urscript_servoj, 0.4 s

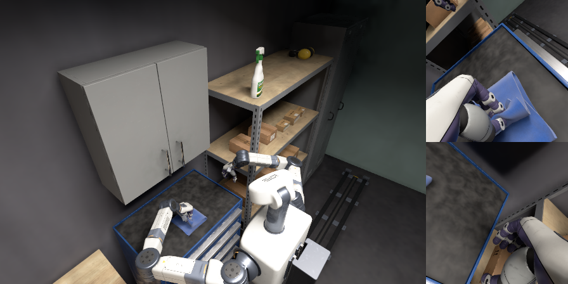R joints 64 65 -50 123 64 -93 50, 491 -294 183, -12 -4 -99, 99 -4 -12, 50, tips 15 14 124, 21 79 125, 4 79 125, -13 80 122, -28 82 109. L joints 81 31 -91 86 108 -55 -44, 547 26 61, 0 0 -100, 1 100 0, 0, tips 14 -35 124, 22 -49 125, 5 -50 125, -12 -46 122, -28 -49 110. Torso joints 799. Base. Camera -165 576 1252, 55 -60 -59, -75 -66 -2
servoj([1.1146, 1.1396, -0.8646, 2.1406, 1.1156, -1.6212, 0.8641]) # right
rq_move(122) # right
set_thumb([0.015, 0.014, 0.124]) # right
set_index([0.021, 0.079, 0.125]) # right
set_middle([0.004, 0.079, 0.125]) # right
set_ring([-0.013, 0.080, 0.122]) # right
set_little([-0.028, 0.082, 0.109]) # right
servoj([1.4126, 0.5382, -1.5879, 1.5036, 1.8773, -0.9541, -0.7654]) # left
rq_move(255) # left
set_thumb([0.014, -0.035, 0.124]) # left
set_index([0.022, -0.049, 0.125]) # left
set_middle([0.005, -0.050, 0.125]) # left
set_ring([-0.012, -0.046, 0.122]) # left
set_little([-0.028, -0.049, 0.110]) # left
set_torso([0.799])
set_base([0.000, 0.000, 0.0000])

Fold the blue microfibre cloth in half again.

servoj([1.1153, 1.1380, -0.8653, 2.1408, 1.1145, -1.6232, 0.8648]) # right
rq_move(121) # right
set_thumb([0.015, 0.014, 0.125]) # right
set_index([0.021, 0.080, 0.125]) # right
set_middle([0.004, 0.080, 0.125]) # right
set_little([-0.027, 0.082, 0.109]) # right
servoj([1.4032, 0.5477, -1.5877, 1.5039, 1.8753, -0.9536, -0.7767]) # left
set_thumb([0.019, -0.070, 0.107]) # left
set_index([0.018, -0.029, 0.115]) # left
set_middle([0.005, -0.041, 0.120]) # left
